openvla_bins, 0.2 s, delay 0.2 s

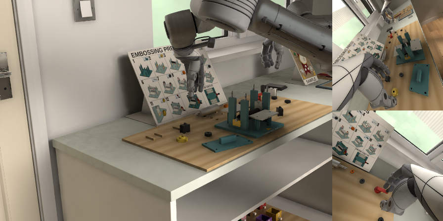R 425 -184 1740, 4 96 28, -55 -21 81, 32, tips 15 27 134, 25 75 135, 7 75 135, -11 75 131. L 88 -60 1312, 3 96 29, -27 29 -92, 62, tips 12 -12 134, 25 -90 136, 7 -90 135, -12 -90 131. Base. Camera 1281, -3 -96 -29

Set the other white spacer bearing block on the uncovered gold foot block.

133 129 142 130 155 136 77 128 128 128 128 128 128 128 128 128 128 128 128 128 128 128 128 128 128 151 128 128 128 128 128 128 128 128 128 128 128 128 128 128 128
